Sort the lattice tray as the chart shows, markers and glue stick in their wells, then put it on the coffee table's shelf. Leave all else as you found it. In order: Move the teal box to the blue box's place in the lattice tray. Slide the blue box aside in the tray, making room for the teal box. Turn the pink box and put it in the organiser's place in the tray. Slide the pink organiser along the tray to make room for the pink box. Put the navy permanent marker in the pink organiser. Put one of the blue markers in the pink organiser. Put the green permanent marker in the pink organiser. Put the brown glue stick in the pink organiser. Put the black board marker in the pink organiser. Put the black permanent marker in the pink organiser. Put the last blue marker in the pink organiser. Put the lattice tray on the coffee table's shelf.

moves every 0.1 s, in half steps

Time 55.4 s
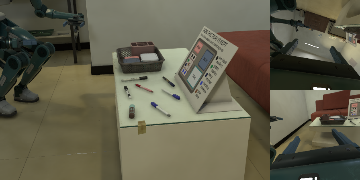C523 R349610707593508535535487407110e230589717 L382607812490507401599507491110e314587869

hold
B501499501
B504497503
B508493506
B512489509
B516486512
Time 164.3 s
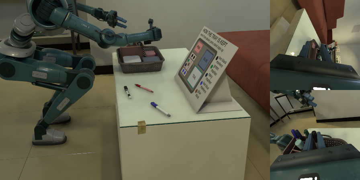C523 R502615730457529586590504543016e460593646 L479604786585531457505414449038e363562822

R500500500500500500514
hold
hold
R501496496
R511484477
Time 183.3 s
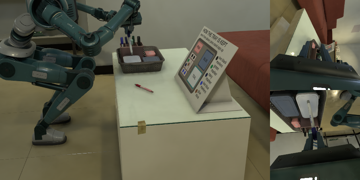C523 R487591674487572568403505475014e449586589 L479604786585531457505414449038e363562822

R476470607533504512500
R474472605533504512500
R477472602531504511500e507540556
R477476600531504511500e503542558
R480482591530506509500e498540554
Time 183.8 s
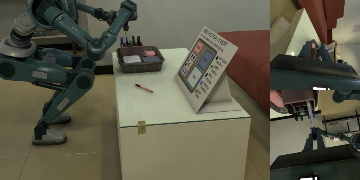C523 R482584700483551585402502479014e452596604 L479604786585531457505414449038e363562822

R486508558520504505500
R494530527509502503500
R499526507
hold
hold
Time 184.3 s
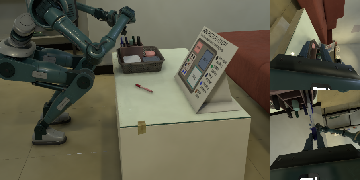C523 R479587711483539590402501481014e450602608 L479604786585531457505414449038e363562822

hold
hold
R499518499 L514478483
R497534500501498499500 L529458461
R499544501 L544466437
R500544503 L551488429
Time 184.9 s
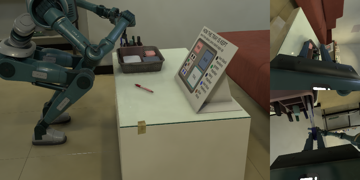C523 R479593711483539590402501480014e447604607 L485599778585531457505414449038e370557824

R500538503 L535506445500498500500
R499526501 L513514469
R499522501 L501520479500500497500
R501522501 L502522480e528488502
R501522501 L501524479e531486502
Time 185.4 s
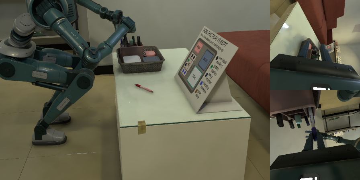C523 R479601711483539590402501481014e445607607 L489602769585531458506415448038e383554825

R499520501 L501522479e533488501
R499522501 L501526479e533492501
R500534503 L493544463
R500552503 L482570447e566508491
R500550503 L474582437e572528488
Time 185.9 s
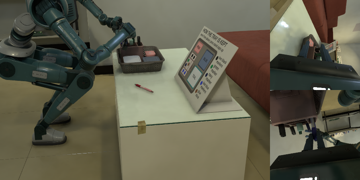C523 R479610712483539590402501480014e441609608 L488613759585531457505414448038e395553824

R500536503 L470584436e565548484
R499518501 L472574443e551552485
R500506500500500500514 L478558457e532550486
R500500500 L487534476e514532491
R500500500 L494512492
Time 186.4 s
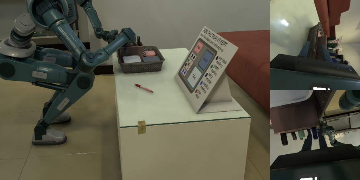C523 R479615712483539590402501481027e440611608 L481630746585531458506414448038e407565820

hold
R501500499 L500500500
R504486482
R507468457501502501510
R513468437504508507500
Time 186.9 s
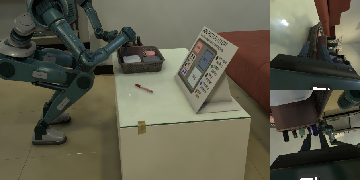C523 R480612708483539591402501481030e440610605 L481630746585531457506414448038e407565820

R517480425506518514500e463498446
R515494420509524520500
R514502422509528522500
R517506425510528524500
R515504429510528524500
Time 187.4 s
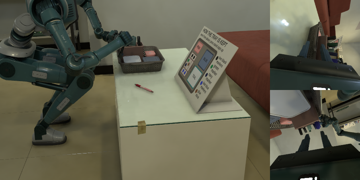C523 R484610687498530595401485503038e427609590 L481630746585531457506414448038e407565820

R514506433510528524500
R513506440509530522500
R514508447509530522500
R513508454510528524500e453498477
R512508459512528522500
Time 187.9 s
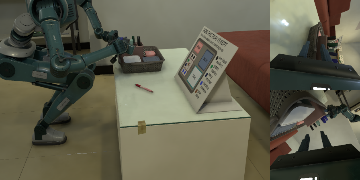C523 R487611671518523596411463526038e413607580 L481630746585531457506414448038e407565820

R510508463510528521500
R511508469509528522500 L500500500
R511508471510528524500
R509510473510530524500
R509510476509530522500
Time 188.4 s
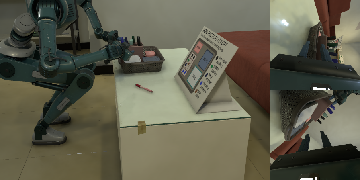C523 R490614662539520590431442543038e403604575 L481630746585531457506414448038e407565820

R508510480509528522500
R507512481510528524500
R507512481510528524500e501456467
R509514481509528522500e520434458
R508516483509528522500e537420458
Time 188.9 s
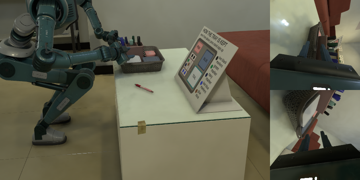C523 R492617657558522579458426552038e402593567 L481630746585531457506414448038e407565820

R507520481510530524500e546422466
R508526480510530524500e538444481
R511536477509530522500
R508542483508524518500
R505544489505518515500e497522509
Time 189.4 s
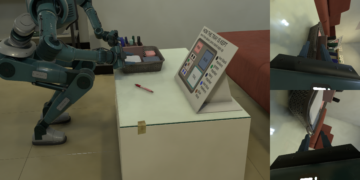C523 R494623652571528565486416552038e410582563 L481630746585531457506415448038e407565820

R504530493504512510500e495522509
Re497510503
R500502500500500500500
hold
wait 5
L500498500
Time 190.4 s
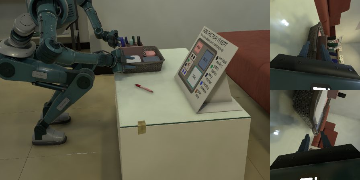C523 R495629651574531560494414551038e409585564 L481630746585531457506415448038e407565820

L500496500
hold
hold
R513502510 L514500491
R526506519e523518514 L528502482e524516490
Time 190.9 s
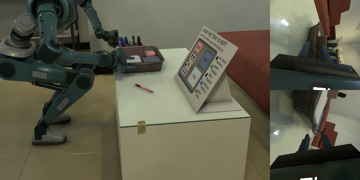C523 R496629651574531560494414551038e410586564 L482630746585531457506414448038e408565820

R529508522e523526519 L533506479e527520487
R525508521e519524518 L531510482e529516487
R522510518e520518516 L528508485499500499500e529510487
R520508516e520514514 L525508488
R512504511e512508508 L514504494
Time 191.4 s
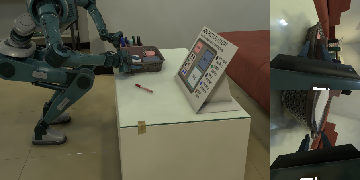C523 R502631657574531560494414551038e416591569 L490632741585530457505414449038e415569816

Re506502503 L504502498
hold
hold
L500500500
R500500500499500501462 L500500500500500500462
hold
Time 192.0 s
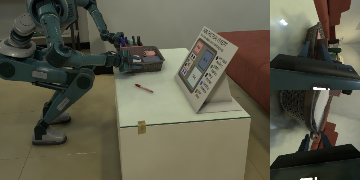C523 R503631657574531560494414551038e417591569 L491632741585530457505414449038e415569816

hold
hold
R499498501 L500496497500500500500
hold
hold
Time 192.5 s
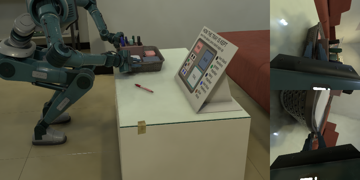C523 R503632657573531560495414551019e417591569 L491632741585531457506414450018e415569816

L501498499
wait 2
R499488501 L501486499
R499476501 L499476499
R492468503 L493468502
R482470508499500499500 L485470505
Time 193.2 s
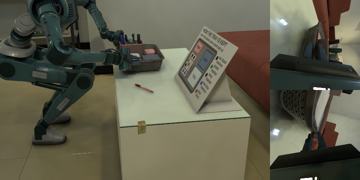C523 R503628657574531560495414551018e418588568 L491629741585531457506414450018e414567817

R473474511 L475474509
R466482512 L469482509503502500500
R468486511499500499500 L471488511
R473488511 L476490508
R486492506 L486494503
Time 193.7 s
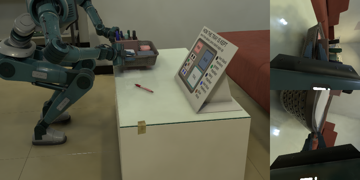C523 R495623660574531559496414551018e416586566 L483624744585531457506414450018e405564821

R494498503
hold
hold
hold
B495502500
B486506500
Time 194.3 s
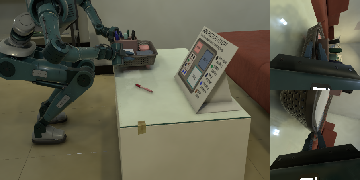C523 R493623660574531559496414551018e415586566 L482624744585531457506414450018e404564821

B475512500
R499498501 B465516500
B456520500
B450522500
B445525500
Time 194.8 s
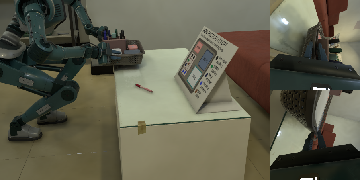C523 R473623667574531559496414551018e394586573 L462623751585531457506414450018e383564828

B441526500
B439528500
B440527500
B442526500
B446524500
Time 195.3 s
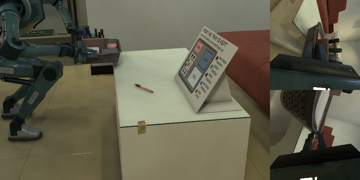C523 R443623677574531559495414551018e361586584 L431623761585530457506414450018e350564839

B451522500
B458519500
B467515500
B477511500
B487506500
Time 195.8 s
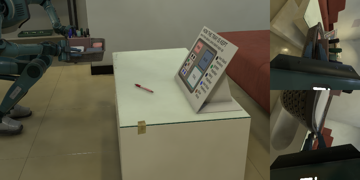C523 R419623685574531559495414551018e339586592 L407623769585530457506414450018e328564847

hold
hold
hold
hold
hold
R500502500500500500500 L500500500500500500500
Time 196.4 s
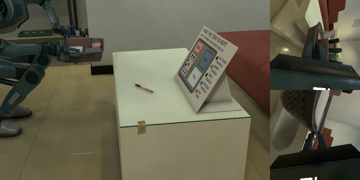C523 R417623686574531559495414550018e338586592 L406623770585531457506414450018e327564847

R500504500e485518505
Re476528508
Re475528509
Re478526509
R501500499e476528510
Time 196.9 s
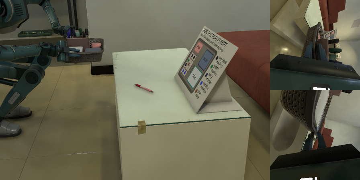C523 R417624686574531560496413550018e332592594 L405624770585530456506413451018e327564847

R501498499e478528512
R501498499e478526512
R501498499497502497500e478526515
Re476528516
Re478528518
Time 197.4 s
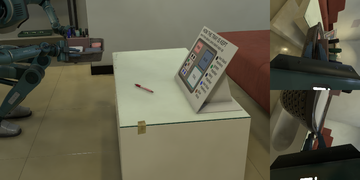C523 R417623686574531560496413549018e326599597 L405624770585530456506413451018e327564847

Re476528519
Re475530523
R503500497e474532525
R503514497e478528523 L499518501
R501532499e483520517 L499538501
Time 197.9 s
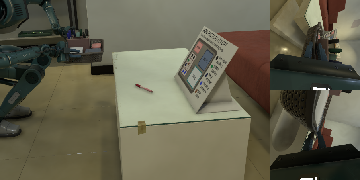C523 R417625686573531561496413549018e321606602 L406625770585530456506413451018e328565847

R501550499e486518517 L500554503
R501560499e488520519 L500562503
R500568500e489522520 L500570503
R500574500e491524524 L499576501
R500576500e494524524 L499578501
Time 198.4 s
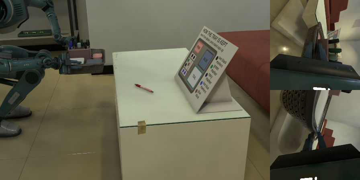C523 R417644686574530561495413549018e319610606 L406644770585530456505413452018e334574843

R500578500e496522527 L499580501
R500576500e499524527 L501578501
R500576500 L501576501
R500578500 L499576501
R501578501 L500578500
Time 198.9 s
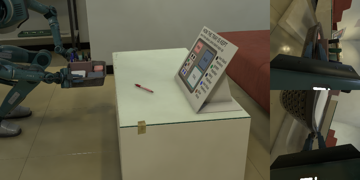C523 R417663686574530561495413549018e321615612 L405663770585530456505413452018e340586835

R501578501e505526538 L500578500e519548460
R500578503e507528542 L501578501e519546457
R499580501 L500578500e513548454
R500578500 L501578499e509552450
R501576501 L501576499e503552448
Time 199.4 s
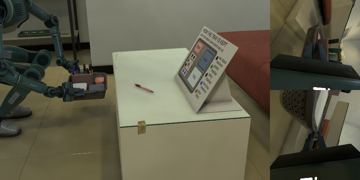C523 R417686686574530560495413549018e326621622 L406687770585530456505413452018e344600822

R500576503 L501574501e500552445
R500568503 L500566500
R500558503 L501556499
R502544504 L503542500
R502534504 L501532499e485528469
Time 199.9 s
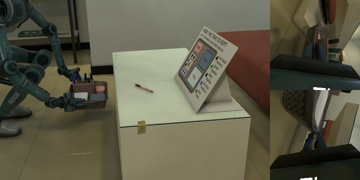C523 R417701686574530560495413549018e333625634 L405701770585530456505413451018e343612808

R500520503 L501518499e487518485
hold
hold
hold
R500500503496502499500 B502500500
B509500500
